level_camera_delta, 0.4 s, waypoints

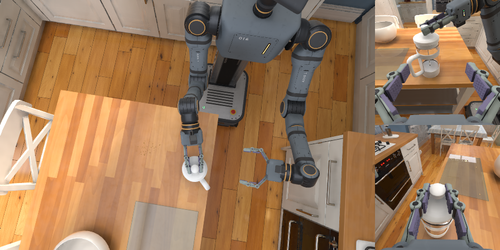R 29 899 -1, 10 34 -93, -99 0 -11, 30. L 207 914 8, -95 25 16, 16 0 99, 106. Camera 2062, 0 98 18, 100 0 0

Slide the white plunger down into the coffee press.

R500504499500500500497
